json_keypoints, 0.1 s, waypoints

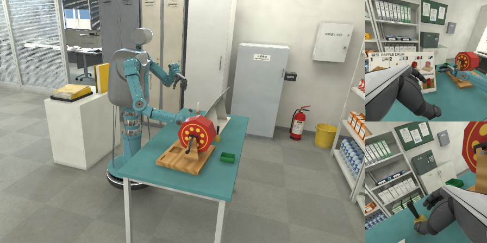R 639 -454 80, 75 52 -42, 57 -82 0, 44, tips 15 17 124, 21 76 125, 4 76 125. L 405 -107 267, -20 -68 -71, -96 29 0, 47, tips 15 -4 125, 15 -89 125, 7 -44 75. Base. Camera 468 -2016 756, -1 93 -37, 100 3 4
{"right": {"points": [549.2, -515.8, 130.1, 620.7, -427.5, 79.8, 657.1, -480.4, 79.7], "thumb": [15.0, 17.2, 124.4], "index": [20.8, 76.2, 125.3], "middle": [4.2, 76.5, 125.1]}, "left": {"points": [429.0, -26.0, 351.9, 372.7, -97.8, 267.1, 437.2, -117.1, 267.3], "thumb": [14.7, -4.2, 124.6], "index": [15.1, -89.1, 125.4], "middle": [6.6, -43.9, 74.5]}, "base": [0.0, 0.0, 0.000]}

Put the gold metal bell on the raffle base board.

{"right": {"points": [580.6, -509.3, 143.8, 651.8, -420.5, 94.0, 688.6, -473.5, 94.0], "thumb": [15.2, 16.9, 124.4], "index": [20.7, 76.3, 125.3], "middle": [4.2, 76.8, 125.1]}, "left": {"points": [429.1, -26.0, 351.2, 372.8, -98.0, 266.4, 437.2, -117.2, 266.6], "thumb": [14.7, -4.3, 124.6], "middle": [6.6, -43.8, 74.6]}, "base": [-0.1, -0.5, 0.000]}
